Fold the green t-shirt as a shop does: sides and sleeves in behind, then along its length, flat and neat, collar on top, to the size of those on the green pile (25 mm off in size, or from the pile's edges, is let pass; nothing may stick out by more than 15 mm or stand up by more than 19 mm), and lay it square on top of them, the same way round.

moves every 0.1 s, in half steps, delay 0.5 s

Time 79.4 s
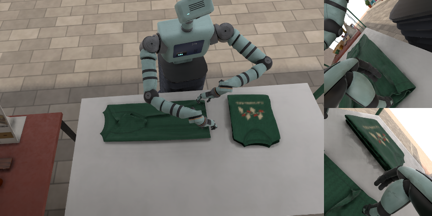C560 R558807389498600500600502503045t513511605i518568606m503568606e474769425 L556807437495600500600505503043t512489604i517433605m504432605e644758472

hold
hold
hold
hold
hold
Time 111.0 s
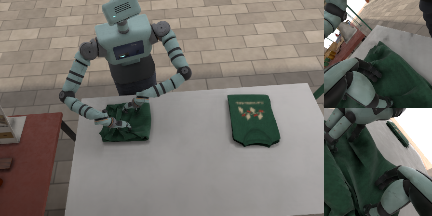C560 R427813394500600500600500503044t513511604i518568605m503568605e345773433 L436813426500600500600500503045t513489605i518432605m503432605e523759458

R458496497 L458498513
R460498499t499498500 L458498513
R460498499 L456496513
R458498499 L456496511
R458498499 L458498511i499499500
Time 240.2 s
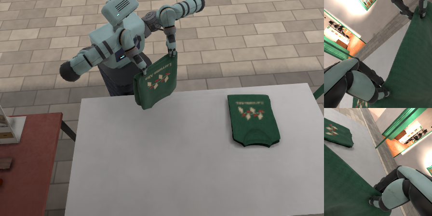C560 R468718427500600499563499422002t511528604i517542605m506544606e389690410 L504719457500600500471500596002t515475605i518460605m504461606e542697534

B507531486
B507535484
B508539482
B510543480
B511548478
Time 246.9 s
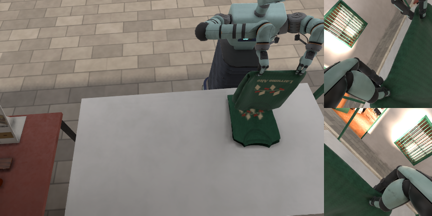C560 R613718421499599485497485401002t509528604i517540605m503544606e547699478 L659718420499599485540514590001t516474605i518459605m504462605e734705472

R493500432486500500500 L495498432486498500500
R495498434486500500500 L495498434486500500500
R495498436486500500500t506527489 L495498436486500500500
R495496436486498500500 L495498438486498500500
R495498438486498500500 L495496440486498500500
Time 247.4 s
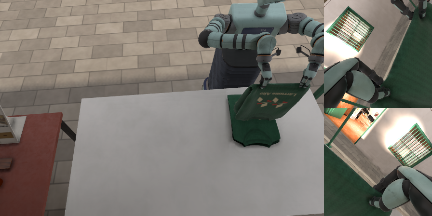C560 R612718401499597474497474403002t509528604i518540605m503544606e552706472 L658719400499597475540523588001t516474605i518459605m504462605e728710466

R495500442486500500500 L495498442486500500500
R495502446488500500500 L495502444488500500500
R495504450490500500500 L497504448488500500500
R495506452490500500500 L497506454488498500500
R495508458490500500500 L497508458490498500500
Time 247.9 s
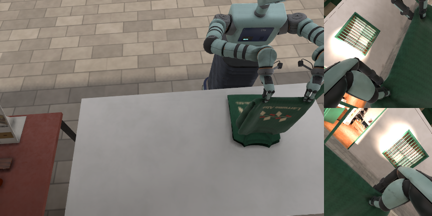C560 R611718382499593464498464407002t510528604i518540605m506544607e559711467 L657719381499594465540533586001t516474605i518459605m504462606e718714461

R495506464490500500500 L497506464492500500500
R496506470492500500500 L498504472492500500500
R498502484494500500500 L498500486
hold
hold
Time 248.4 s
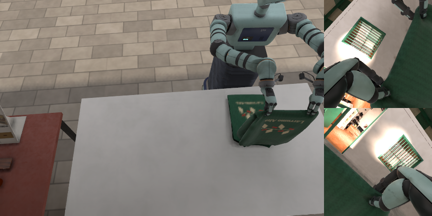C560 R610720366499590456498456410002t510528604i518540605m506544607e568714463 L656720365499590456539541582001t516474605i518459605m504462606e707717459

L500496506
hold
hold
R498498504
hold
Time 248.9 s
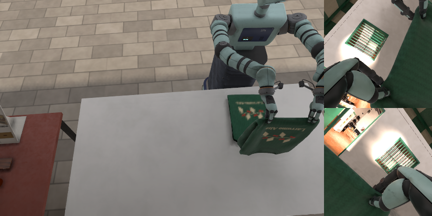C560 R609722358499588452498452412001t510528604i518540605m506544607e573716462 L655722357499588452539545580001t516474605i518459605m504462606e700718458

hold
hold
hold
hold
hold
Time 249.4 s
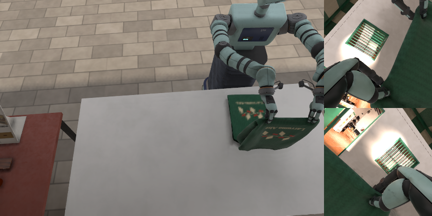C560 R609722358499587452498452413002t510528604i518540605m506544607e573716462 L655722357499588452539545580001t516474605i518459605m504462606e700718458

hold
hold
hold
hold
hold
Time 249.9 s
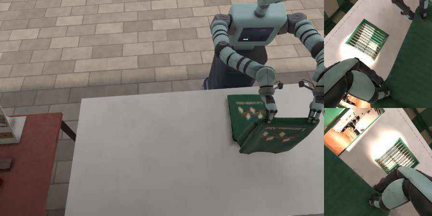C560 R609722358499587451498451413002t510528604i518540605m506544607e573716462 L655722357499588452539545580001t516474605i518459605m504462606e700718458

hold
hold
hold
hold
hold
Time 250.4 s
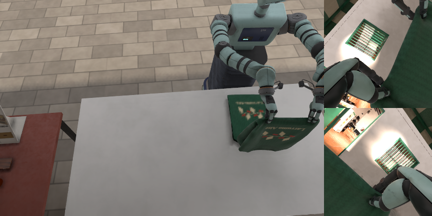C560 R609722358499587451498451413002t510528604i518540605m506544607e573716462 L655722357499588452539545580001t516474605i518459605m504462606e700718458

hold
hold
R498516504 L500514504
R496536502 L500532504
R496544502500498500500 L500540504
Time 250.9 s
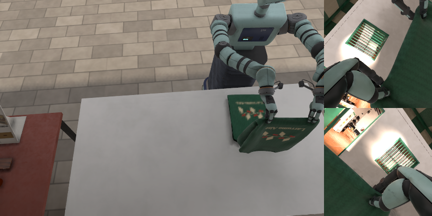C560 R609722358499587452498451413002t510528604i518540605m506544607e573716462 L655722357499588452539545580001t516474605i518459605m504462606e700718458

R498540506 L500540506
R498534510502500500500 L502536512
R498534516504500500500 L502532518502500498500
R500530524504500500500 L502530524504500498500
R498526532504500500500 L500528532506500500500
R499522540506500500500e472504506 L501522540508500500500e528508504
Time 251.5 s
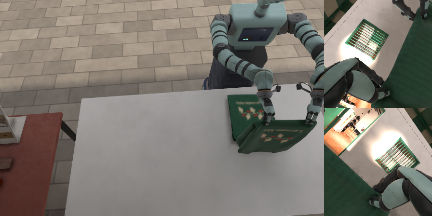C560 R609728358499587452498452413002t510528604i518540605m506544607e571720462 L655728357499588452539545580001t516474605i518459605m504462606e703721457

R499520544510500500500 L503520544510500500500e530504506
R499516550510500500500 L503516550510500500500
R499516552510500500500 L501516552510500500500
R499516554510500500500 L501518554510500500500
R499518556512500500500 L501518556510500500500
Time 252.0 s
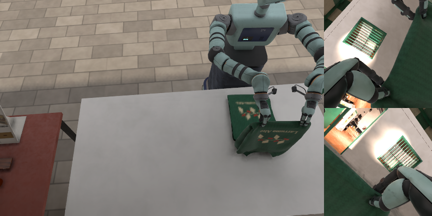C560 R609738362499589454498454411002t510528604i518540605m506544607e565725462 L655738362499589454539543581001t516474605i518459605m504462606e710727457

R499516556514500500500 L501516556512500500500
R499516558514500500500 L503518558514500500500
R501518558514500500500 L501518558514500500500
R501520558512500500500 L501518558512500500500
R499520558512500500500 L501520558514500500500
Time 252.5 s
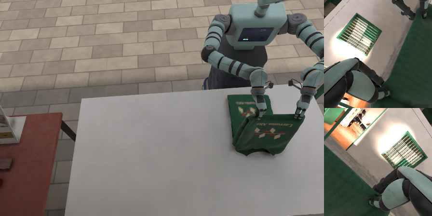C560 R609744375499592461498461408002t510528604i518540605m506544607e556725465 L656743374499592461539536585001t516474605i518459605m504462606e720728459

R499518558514498502500 L501522560514500500500
R499520558514498502500e484490510 L503522558514500500500
R499522558512500500500 L501522558512500500500
R499522556514500500500 L501522556512500498500
R499524554516500500500 L501526554514500498500
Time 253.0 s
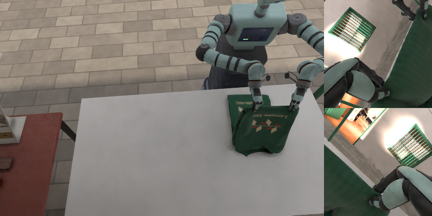C560 R609750390500596471498471404002t510528605i518540605m506544607e549725468 L656749389499596471539527588001t516474605i518459605m504462605e727729462

R501526552514500500500 L503526550514500500500
R501526550510500500500 L501526550512500500500
R499526548508500500500 L501528548510500500500
R499526544508500500500 L501526542
R500516528 L500516526504500500500
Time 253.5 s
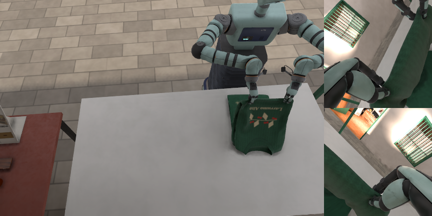C560 R610756406500598482498482402002t510527605i518539605m506544607e543724471 L656756405500598481539517590001t516474605i518459605m504462605e733729464

hold
L502498504
hold
hold
hold
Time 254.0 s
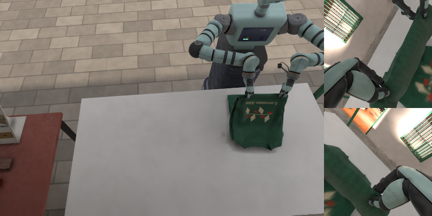C560 R610764418500600490498490400002t510527605i518539605m506543606e540725473 L656764417500599490539509591001t516474605i518459605m504462605e737730466

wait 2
R498496504 L500498504
R500498516 L502500514
R502502528500500502500 L504504528
R502504534498500502500 L504506534
R501506536496500500500 L503508536496500500500
R498512534496500500500 L500514534
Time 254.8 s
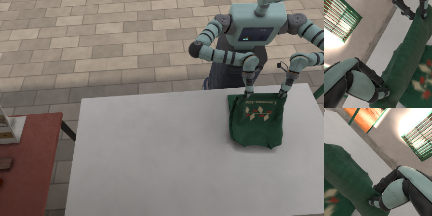C560 R610765419500600491498491400002t510527605i518539605m506543606e540725473 L657765418500600491539508592001t516474605i518459605m504462605e737730466

R498518530496500500500 L500520530496500500500
R500524526496500500500 L500524526496500500500
R500528524 L500528524496500500500
R498532522498500500500 L500532522e504514502
R498534522 L500532522
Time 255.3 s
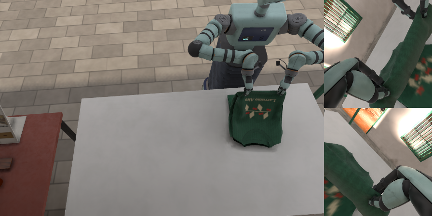C560 R611767425500599490498490401002t510527605i518539605m506543606e539724474 L657767425500599490539510591001t516474605i518459605m504462605e739731468

R500534522 L500532522
R500530520 L500532520
R500518514 L500518512
L500506506
hold
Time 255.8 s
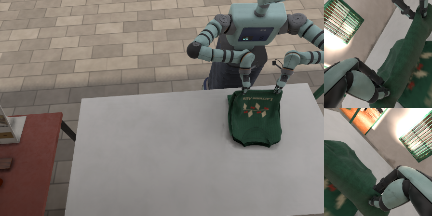C560 R611774432500599486498486401002t510527605i518539605m506543606e537728474 L657774431499599486539513591001t516474605i518459605m504462605e741734469

hold
hold
R498512512494498502500 L502512512494500498500
R498526522488498502500 L502526524488500498500
R500530528486500500500 L500530528486500500500
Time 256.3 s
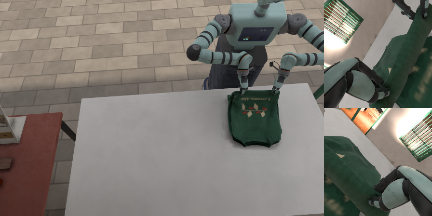C560 R611781435500599486498486401002t510527605i518539605m506543606e537732474 L657781434500599486539513591001t516474605i518459605m504462605e741738469

R500530528486500500500 L500530528486500500500
R500532528486500500500 L500532528486500500500
R500532528486500500500 L500532528486500500500
R498532526486500500500 L500532526486500500500
R498532526486500500500 L500532526486500500500
